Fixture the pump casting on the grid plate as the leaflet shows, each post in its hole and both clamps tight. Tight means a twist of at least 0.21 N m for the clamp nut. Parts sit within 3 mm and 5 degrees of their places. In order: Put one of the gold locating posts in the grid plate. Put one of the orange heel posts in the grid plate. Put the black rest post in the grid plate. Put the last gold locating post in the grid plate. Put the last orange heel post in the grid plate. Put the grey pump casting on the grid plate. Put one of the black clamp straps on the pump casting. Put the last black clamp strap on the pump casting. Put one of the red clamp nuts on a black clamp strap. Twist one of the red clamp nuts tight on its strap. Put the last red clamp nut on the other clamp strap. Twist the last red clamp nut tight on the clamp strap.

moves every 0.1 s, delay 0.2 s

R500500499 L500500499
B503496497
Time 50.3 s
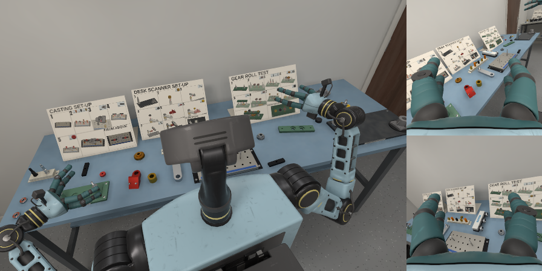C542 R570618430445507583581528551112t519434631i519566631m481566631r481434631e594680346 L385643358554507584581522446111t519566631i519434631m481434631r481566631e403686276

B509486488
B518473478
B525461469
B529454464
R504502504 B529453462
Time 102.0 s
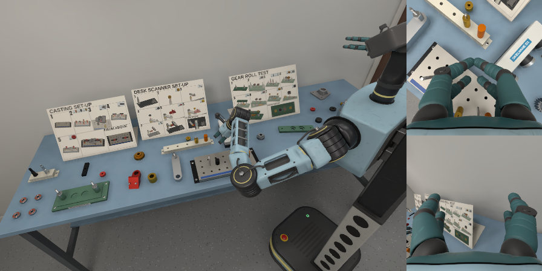C542 R676618538425507566565528571112t519434631i519566631m481566631r481434631e720680463 L504693454460585533564500576000t519506631i519493631m481487630r481513630e521656359

L509525493
L504527497t500498499
L502521498
hold
hold
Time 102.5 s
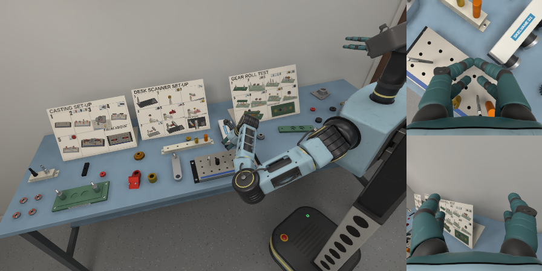C542 R676618538425507566565528571112t519434631i519566631m481566631r481434631e720680463 L512699449462586534567500574000t519506631i519493631m481487630r481513630e522656354

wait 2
L500500499
L500499499t500498499i500503498
L497494501t500504500i500497499m500497500r500503500
L492488505500499500500t500514501i500487501m500492501r500508501
L481485512500497500500t500520500i500480500m500489501r500511501
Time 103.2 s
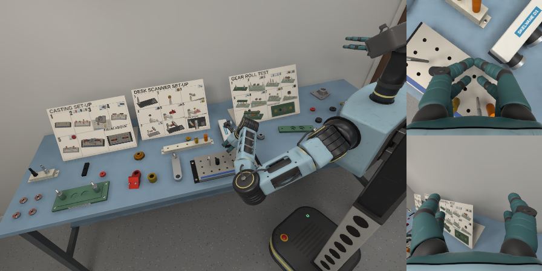C542 R676618538425507566565528571112t519434631i519566631m481566631r481434631e720680463 L512703449463586534568500574000t519506631i519493631m481487630r481513630e523657354

L470486519500495500500t500517500r500509501
L458488527500492501500t500509500i500490500
L450489532501490501500t500502500
L445490535501489501500i500499500
L443491537501488501500
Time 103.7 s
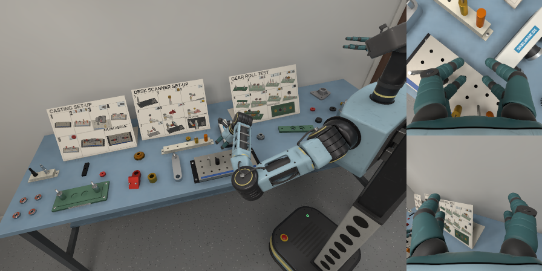C542 R676618538425507566565528571112t519434631i519566631m481566631r481434631e720680463 L504699454461586532564500577036t519527631i519474631m481476631r481524631e522658360

L443493538501488501500t500499500i500501500
L444495537501488501500
L449497534500488501500
L455498529500490501500t500499500i500501500
L466503522500492501500
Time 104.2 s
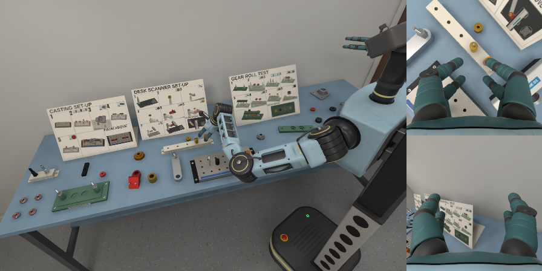C542 R676618538425507566565528571112t519434631i519566631m481566631r481434631e720680463 L481696468457587526552500586036t519526631i519474631m481475631r481524631e522659379

L475509515501494501500
L486519509
L493528504
L497532501
L499530499
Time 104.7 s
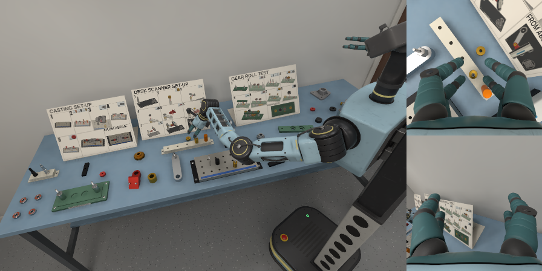C542 R676618538425507566565528571112t519434631i519566631m481566631r481434631e720680463 L468698476455587521542500591034t519525631i519475631m481475631r481525631e524656395

L500521498
hold
hold
hold
L500500499
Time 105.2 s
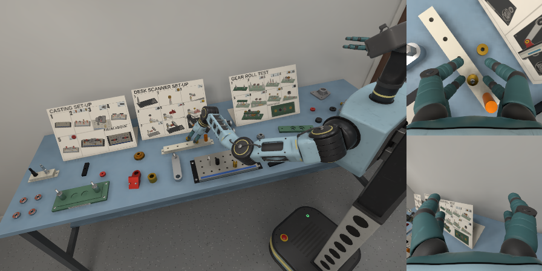C542 R676618538425507566565528571112t519434631i519566631m481566631r481434631e720680463 L467708477454586521542500591034t519525631i519475631m481475631r481525631e526659396

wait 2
L500500498t500495500i500505500m500504500r500496500
L500501497
Lt500495500i500505500m500504500r500496500
Lt500495500i500505500m500504500r500496500
Lt500495500i500505500m500504500r500496500
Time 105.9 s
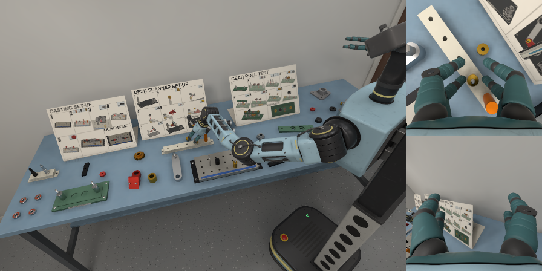C542 R676618538425507566565528571112t519434631i519566631m481566631r481434631e720680463 L467709476454586521542500591029t519523631i519477631m481477631r481523631e526659396

Lt500495500i500505500m500504500r500496500
Lt500495500i500505500m500504500r500496500
Lt500495500i500505500m500499500r500496500
Lt500495500i500505500r500501500
Lt500495500i500505500r500501500
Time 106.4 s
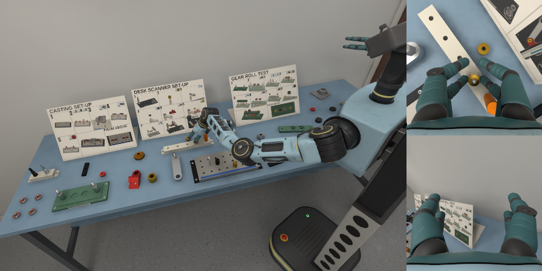C542 R676618538425507566565528571112t519434631i519566631m481566631r481434631e720680463 L467709476454586521542500591013t519514631i519485631m481482631r481517631e526659396

Lt500495500i500505500
Lt500495500i500505500
Li500505500
Lt500498499i500502499m500503499r500496499
Lt500494497i500508496m500510497r500490497
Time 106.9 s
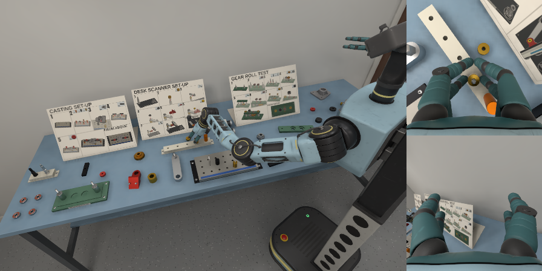C542 R676618538425507566565528571112t519434631i519566631m481566631r481434631e720680463 L467709476454586521542500591000t519507631i519491631m481481631r481518631e526659396

Lt500498500i500504500m500505500r500495500
L500498499t500498499i500504498m500503499r500497499
L500495499t500497499i500506498m500504499r500496499
L500487499t500496498r500496498
L501477499
L501469498
L502466498
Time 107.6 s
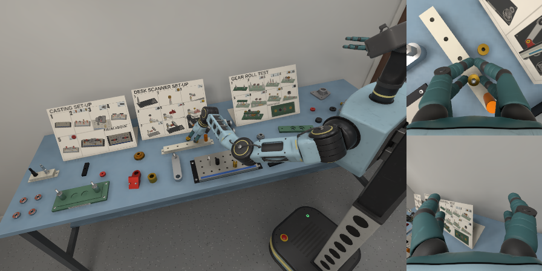C542 R676618538425507566565528571112t519434631i519566631m481566631r481434631e720680463 L466707476454586521542500591000t519505631i519493631m481482631r481516631e526659396

L508471494e496497494
L516478489500501500500t500497499i500505498
L528484480500504500500
L540489473500507500500
L549492466500510500500i500504498
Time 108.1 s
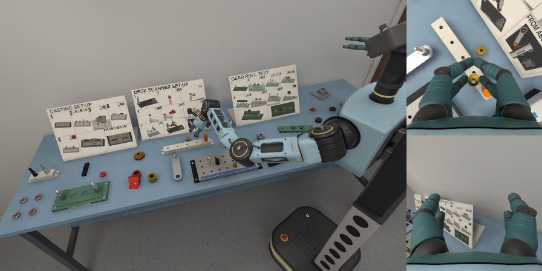C542 R676618538425507566565528571112t519434631i519566631m481566631r481434631e720680463 L469697475454586522542500591000t519505631i519493631m481482631r481516631e524657393

L555494463499512500500
L559496461499513499500t500498499
L560498461499513499500
L559500462499513499500
L556501464499512499500i500504498
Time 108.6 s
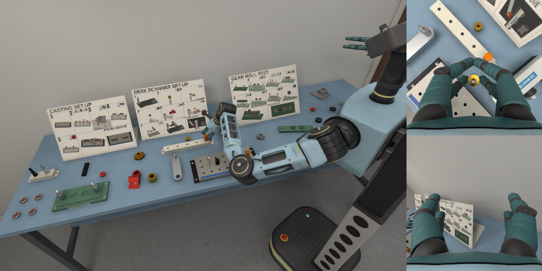C542 R676618538425507566565528571112t519434631i519566631m481566631r481434631e720680463 L489694463456585528554500584000t519506631i519493631m481482631r481516631e521659374

L549503468499510498500
L541505473499508498500
L529511481499506498500
L518518487
L510525493499502499500t500498498
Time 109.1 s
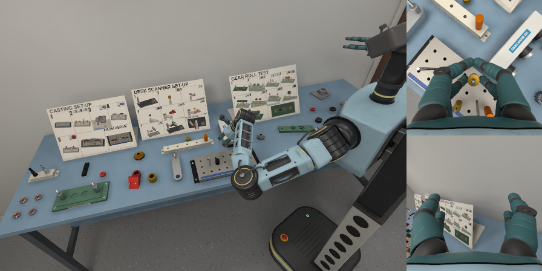C542 R676618538425507566565528571112t519434631i519566631m481566631r481434631e720680463 L509694451461586534565500576000t519506631i519493631m481482631r481516631e521656358

L505527496
L502521498
Lt500498499
hold
hold
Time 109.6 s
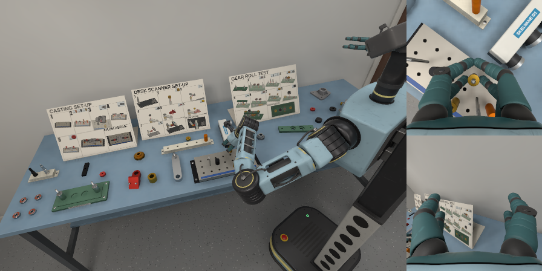C542 R676618538425507566565528571112t519434631i519566631m481566631r481434631e720680463 L512703449463586534567500574000t519506630i519493631m481482631r481516631e522657355

hold
L501501499499500500500i500503498
L501502500497500501500
L501504500
L501506500
L501508499
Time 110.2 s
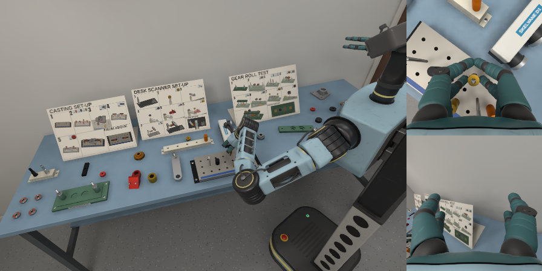C542 R676618538425507566565528571112t519434631i519566631m481566631r481434631e720680463 L512704449462587533567501574000t519506630i519493630m481482631r481516631e523657355

L501510498
L500511498
L500511499
hold
L501504499
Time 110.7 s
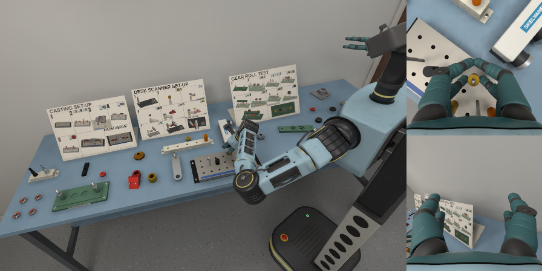C542 R676618538425507566565528571112t519434631i519566631m481566631r481434631e720680463 L512708449462587531567503574000t519506630i519493630m481482631r481516631e523659356

hold
Lr500496499
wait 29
L500499499t500500499i500501499m500503499r500497499
Lt500508501i500493501m500499500r500502500
L500498499t500517501i500484501m500495500r500507500
Lt500518501i500482501m500494500r500508500
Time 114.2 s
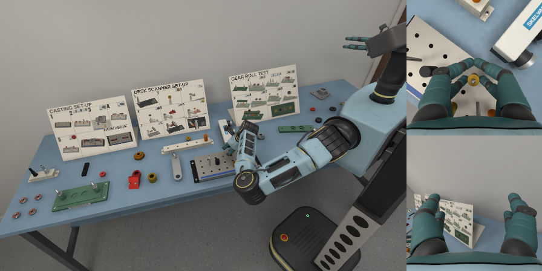C542 R676618538425507566565528571112t519434631i519566631m481566631r481434631e720680463 L513710449462587532567503574000t519506630i519493630m481482631r481516631e523660356

Lr500507500
L500497499m500497500
L500490500i500498500
L498483501
L493480507500501500500t500499500i500501500
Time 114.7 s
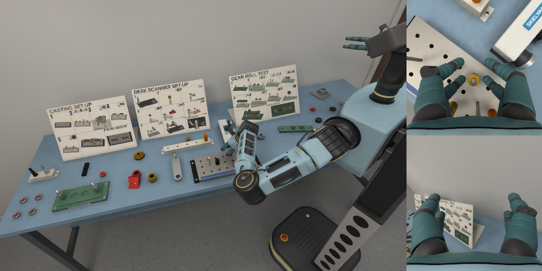C542 R676618538425507566565528571112t519434631i519566631m481566631r481434631e720680463 L513709449462587531567503574034t519526631i519475631m481476631r481525631e523659356

L485481515501502500500
L475484526501505500500
L466486535501507500500
L459487542501509500500
L455488546502509500500
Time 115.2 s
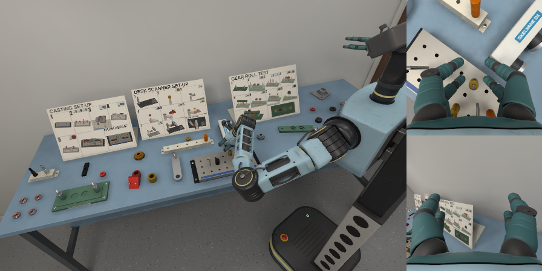C542 R676618538425507566565528571112t519434631i519566631m481566631r481434631e720680463 L509703453463587533569502573034t519525631i519475631m481475631r481525631e522659359

L454489547502510500500
L456492545502510500500
L461494541502509500500
L467499534502507501500
L476505524502505501500
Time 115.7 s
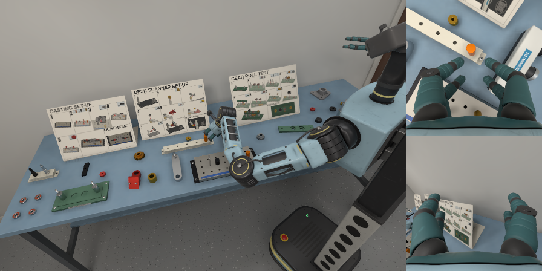C542 R676618538425507566565528571112t519434631i519566631m481566631r481434631e720680463 L491699470468587538577501564033t519525631i519475631m481475631r481525631e521660374

L484513515
L492519507
L496522502
L499518500
hold
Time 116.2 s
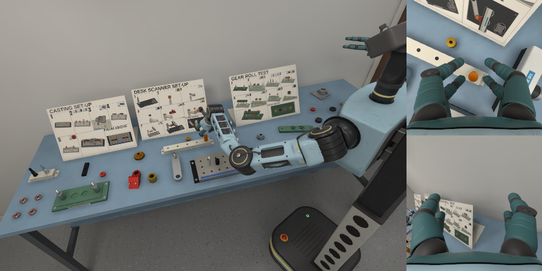C542 R676618538425507566565528571112t519434631i519566631m481566631r481434631e720680463 L482701480471586541581500558033t519525631i519475631m481475631r481525631e523659385

hold
hold
hold
hold
L500500499t500495500i500505500m500505500r500495500
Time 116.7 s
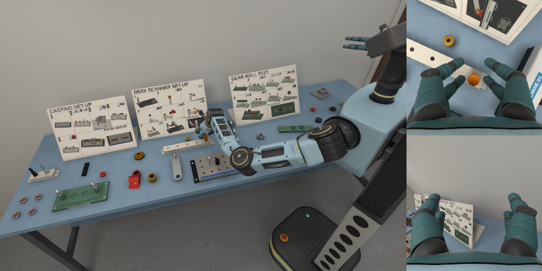C542 R676618538425507566565528571112t519434631i519566631m481566631r481434631e720680463 L481706480470586541581500558033t519525631i519475631m481475631r481525631e523660385

L500501499
Lt500495500i500505500m500505500
Lt500495500i500505500m500505500r500496500
Lt500495500i500505500m500505500r500496500
Lt500495500i500505500m500505500r500496500
Lt500495500i500505500m500503500r500496500
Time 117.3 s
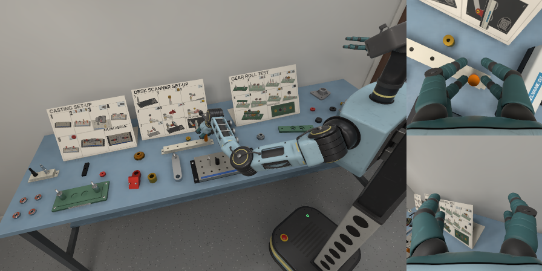C542 R676618538425507566565528571112t519434631i519566631m481566631r481434631e720680463 L481706480470586541581500558020t519518631i519481631m481481631r481520631e523661385

Lt500495500i500505500m500500499r500501500
Lt500495500i500505500m500500499r500501500
Lt500494500i500505500
Lt500494500i500505500
Lt500495500i500505500
